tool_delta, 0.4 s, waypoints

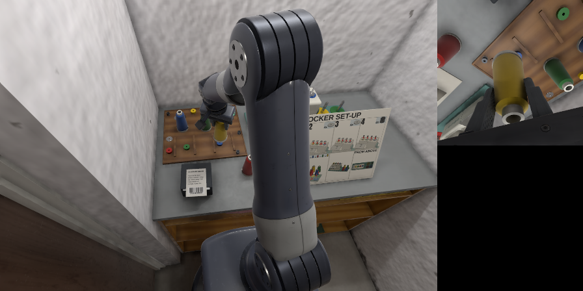R 7 606 537, 9 96 25, -94 0 35, 41. Base. Head -7 54. Camera 817, 0 81 59, 100 0 0

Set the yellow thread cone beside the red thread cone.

R580448527505500519490 B500500500 E500500
